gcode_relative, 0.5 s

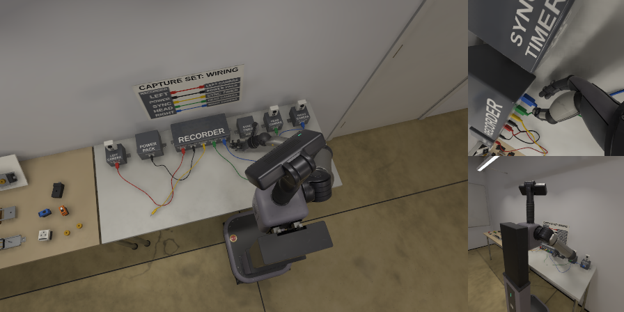R 486 62 52, 32 94 -9, -3 -9 -100, 26, tips 13 22 104, 20 56 105, 5 64 105, -8 34 55. Base. Camera -156 229 1514, 36 -10 -93, -24 -97 1

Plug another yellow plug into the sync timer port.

G91 G1 X-55.8 Y-10.4 Z46.8 A-11.4 B3.7 C-0.7 S23.1
M100 (middle) 0.1 -9.1 -1.0
